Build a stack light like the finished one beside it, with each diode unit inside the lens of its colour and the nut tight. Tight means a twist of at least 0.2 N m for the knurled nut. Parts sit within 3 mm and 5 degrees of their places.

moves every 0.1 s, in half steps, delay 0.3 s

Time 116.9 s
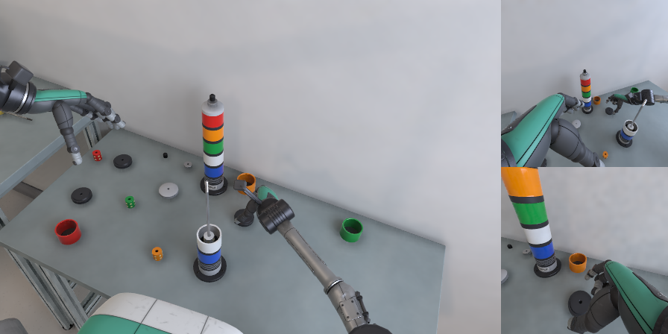C546 R507710413452585524545500589051t515502625i515593625m506544575r490540566l479539559e555666301 L432630389547585477455501411096t515512623i521394624m504394625r487393622l472396602e369660344

R500522500
R501520498i500501500
R500518500
R500514500
R500510500
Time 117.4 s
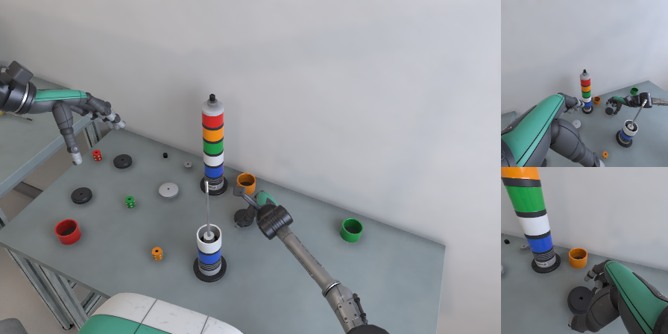C546 R507716413452585524545500589047t515505625i515590626m506544574r490540566l479539559e555669302 L432630389547585477455501411096t515512623i521394624m504394625r487393622l472396602e369660344

R501506498
hold
hold
hold
Rt499503500i500496500
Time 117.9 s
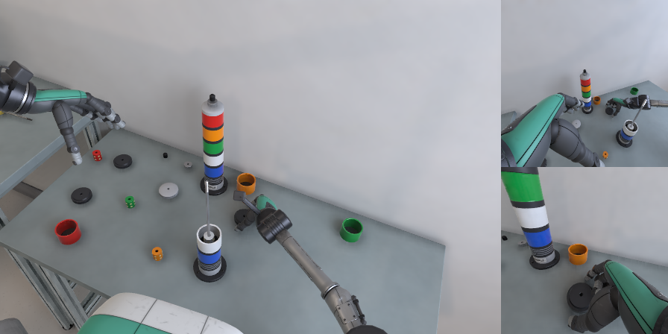C546 R507719413452585524545500589047t516504625i515590626m506544574r490540566l479539559e555670302 L432630389547585477455501411096t515512623i521394624m504394625r487393622l472396602e369660344

hold
Rt499503500
Rt499504500i500496500
hold
Ri499496500
Rt499503500i499496500
Rt499503500i500496500
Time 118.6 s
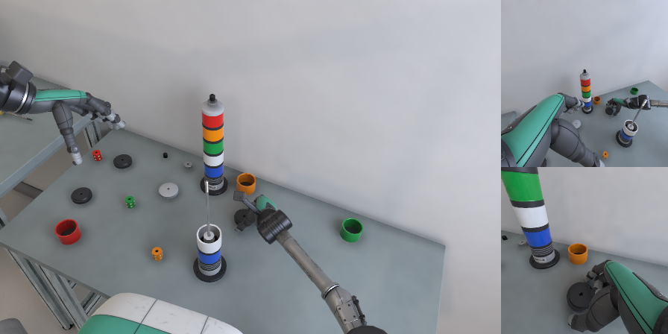C546 R507719413452585524545500589043t516506625i515585626m506544574r490540566l479539559e555670302 L432630389547585477455501411096t515512623i521394624m504394625r487393622l472396602e369660344

Rt499503500i500496500
R498498499t499504500i500495500
R498496499i500495500
R497492501t500499500i500499500
R498486499t501504500i501495499r500500499
R500482500t501509499i501491498m500500497r500500497l500500498e497486498
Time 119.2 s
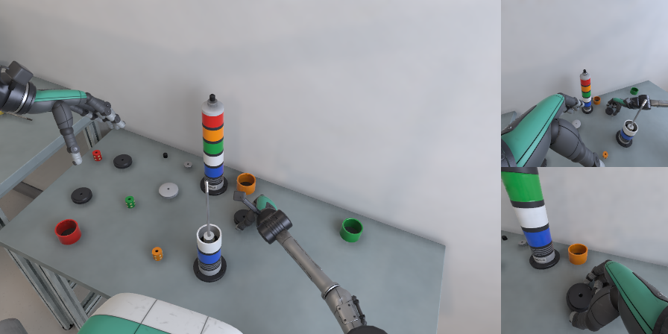C546 R507719413452585524545500589036t515510625i515579626m506544574r490540566l479539559e555670302 L432630389547585477455500411096t515512623i521394624m504394625r487393622l472396602e369660344

R501480498i501492499
R501480498t500510499i500492499m500500497r500500497l500500497
R501484498m500500497r500500497
R502486501m500500497r500500497l500500498
Ri501491499m500500497r500500497l500501498
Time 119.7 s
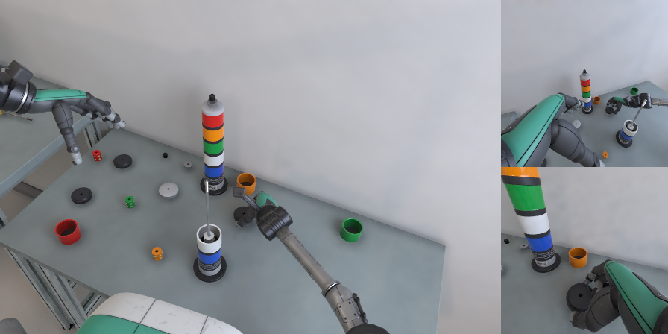C546 R507715413452585524545500589035t515511624i515577625m506544571r490540564l479539557e555668302 L432629389547585477455501411096t515512623i521394624m504394625r487393622l472396602e369660344

R500496500
Rm500500497r500501497l500501498
hold
R498494499m500500497r500501498l500501498
R498486499
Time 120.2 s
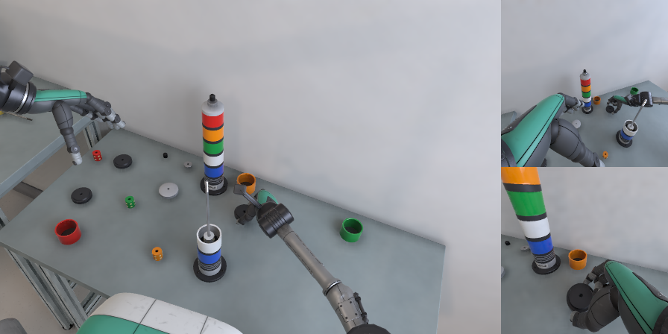C546 R507713413452585524545500589034t515511624i515577625m506544567r490540560l479540554e555667301 L432630389547585477455500411096t515512623i521394624m504394625r487393622l472396602e369660344

R498474499m500501498r500501498l500501498
R501462498
R500448496
R504436489500498500500
R506430478500496500500
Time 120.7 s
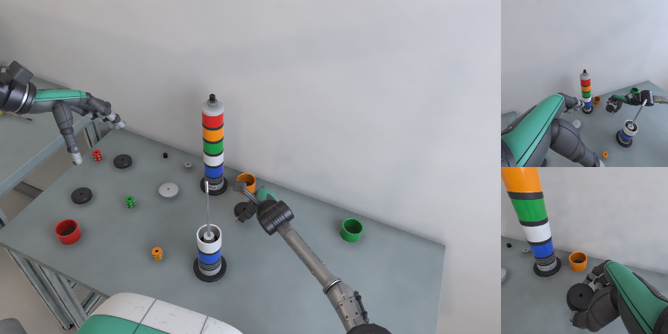C546 R507710413452585524545500589035t515511624i515577625m506544563r490542556l479541551e555666301 L432630389547585477455500411096t515512623i521394624m504394625r487393622l472396602e369660344

R510432468500494500500
R511434462500494500500
R513436459500494500500
R512438456498492499500
R511438455497492501500
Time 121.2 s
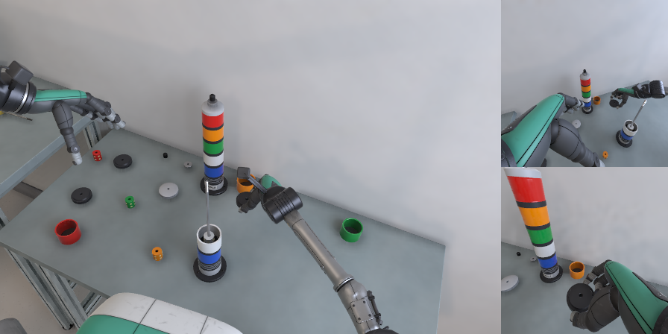C546 R508693408452585523542500591035t515511624i515577625m506545563r490542556l479542551e557660297 L432630389547585477455500411096t515512623i521394624m504394625r487393622l472396602e369660344

R510438457499492502500
R507436457500494500500e516474470
R504436458500494500500
R500432458500492500500
R498438461498492499500
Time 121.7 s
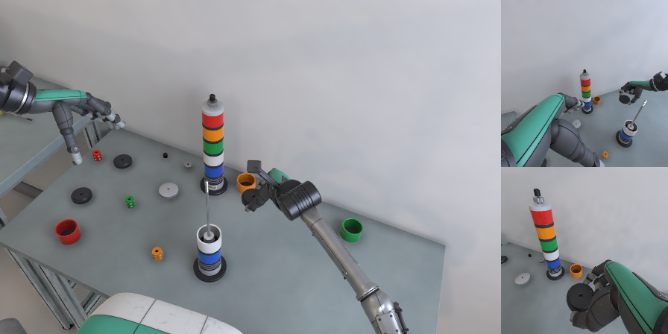C546 R511679397450584520537500593035t515511624i515577625m506545563r490542556l479542551e564655289 L432630389547585477455500411096t515512623i521394624m504394625r487393622l472396602e369660344

R496434465498492499500
R493432465500492500500
R489432463500492500500
R487430464499492502500
R486432466499492502500
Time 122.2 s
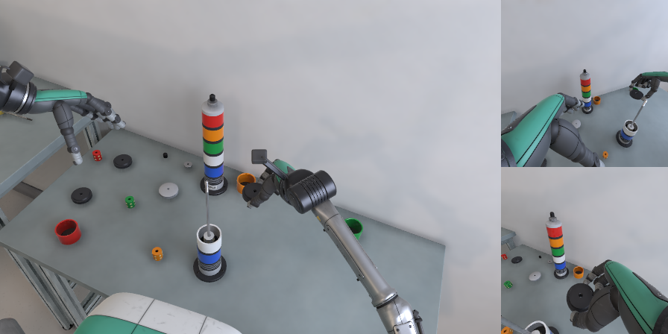C546 R510660386450585516531500595035t515511624i515577625m506545563r490542556l479542551e565649283 L432630389547585477455500411096t515512623i521394624m504394625r487393622l472396602e368659343

R483434466500492500500e485474491
R480434467500490500500
R473440472500492500500
R461448479500494500500
R447466487
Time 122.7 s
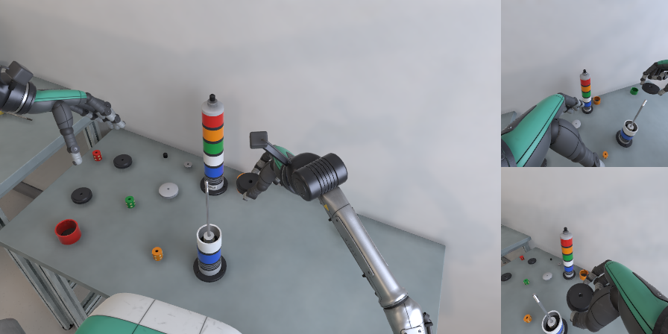C546 R507644378448584513525500597035t515511624i515577625m506545563r490542556l479542551e563643281 L432630389547585477455501411096t515512623i521394624m504394625r487393622l472396602e368660344

R439480501
R437492509
R442498512
R456506507
R475518503
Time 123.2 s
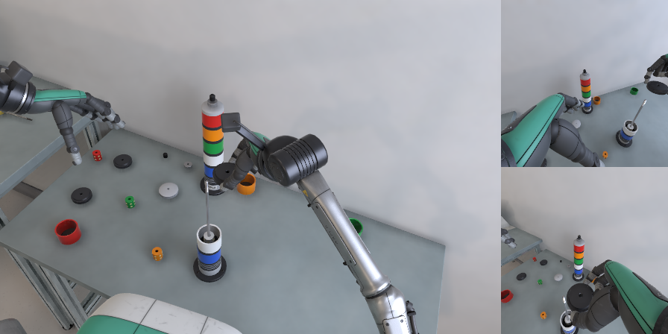C546 R494633374448585510520501598035t515511624i515577625m506545563r490542556l479542551e556637283 L432630389547585477455501411096t515512623i521394624m504394625r487393622l472396602e369660344

R490524501e507502497
R497522501
R498512499
R499506497
hold
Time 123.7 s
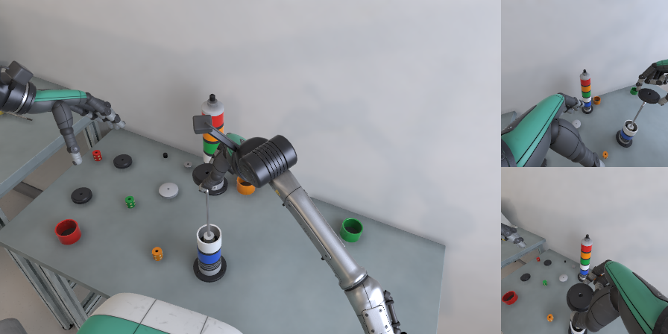C546 R486637376448585510521501598035t515511624i515577625m506545563r490542556l479542551e552636286 L432630389547585477455500411096t515512623i521394624m504394625r487393622l472396602e369660344

hold
hold
R499500502
hold
R499502502
R500504500
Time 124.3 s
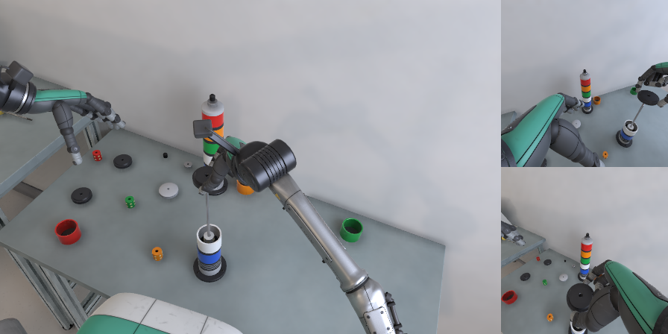C546 R486638376448584511521501598035t515511624i515577625m506545563r490542556l479542551e553637285 L432630389547585477455500411096t515512623i521394624m504394625r487393622l472396602e369660344

R498506499
R500506500
R500508500
R500508500
hold
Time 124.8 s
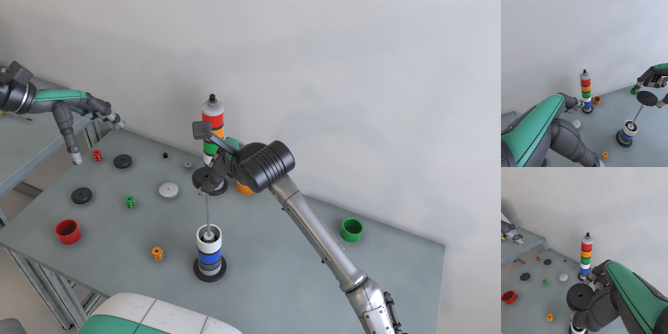C546 R485639376448584511520501598035t515511624i515577625m506545563r490542556l479542551e553637286 L432630389547585477455501411096t515512623i521394624m504394625r487393622l472396602e369660344

hold
hold
R498504499
R498512499
R499520497
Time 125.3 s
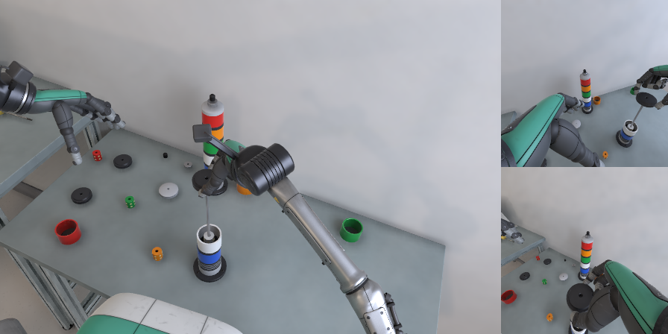C546 R486640376447584511521501598035t515511624i515577625m506545563r490542556l479542551e553637286 L432630389547585477455501411096t515512623i521394624m504394625r487393622l472396602e369660344

R499526497
R501532498t502509499r499501500
R500538500
R500542500
R500544500
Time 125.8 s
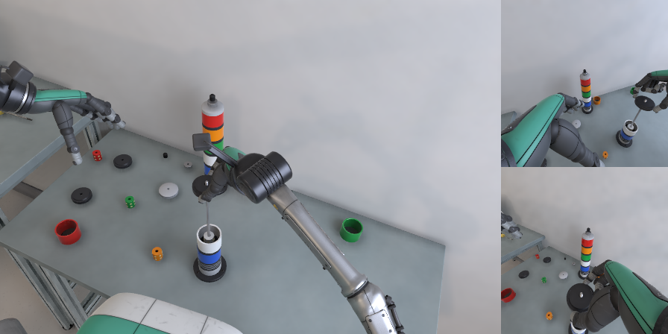C546 R485645376448584511521501598035t515511624i515577625m506545563r490542556l479542551e555639285 L432630389547585477455500411096t515512623i521394624m504394625r487393622l472396602e369660344

R500544500
R501542498e512510496
R503542499
R502544501
R500542500t499509500
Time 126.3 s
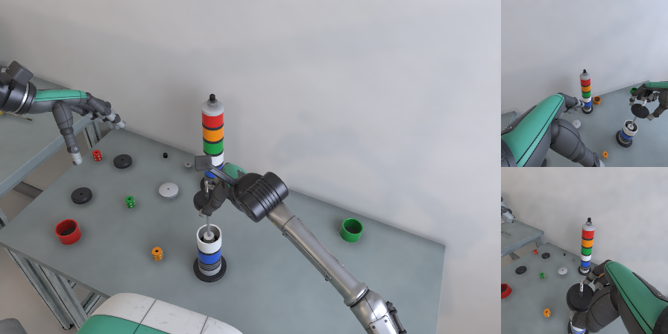C546 R485657376447584511521501598035t516511624i515577625m506545563r490543556l478542551e559643285 L432630389547585477455501411096t515512623i521394624m504394625r487393622l472396602e369660344

R500544500
R500544500
R500544500
R501542498
R501542498e507506500
